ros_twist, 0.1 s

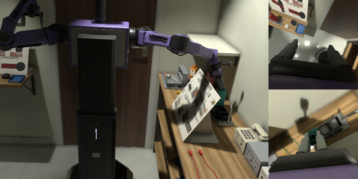R 16 -762 171, -15 -43 -89, -94 34 0, 22. L 257 449 450, 41 14 -90, 20 -98 -7, 94. Base. Camera -1540 -154 828, 91 -4 -41, -2 -100 5

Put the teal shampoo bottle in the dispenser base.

right_twist: {linear: {x: 0.004, y: 0.004, z: -0.022}, angular: {x: 0.00, y: 0.00, z: 0.00}}
right_gripper: {position: 0.000}
left_twist: {linear: {x: 0.000, y: 0.000, z: 0.000}, angular: {x: 0.00, y: 0.00, z: 0.00}}
left_gripper: {position: 0.094}
cmd_vel: {linear: {x: 0.000, y: 0.000}, angular: {z: 0.00}}
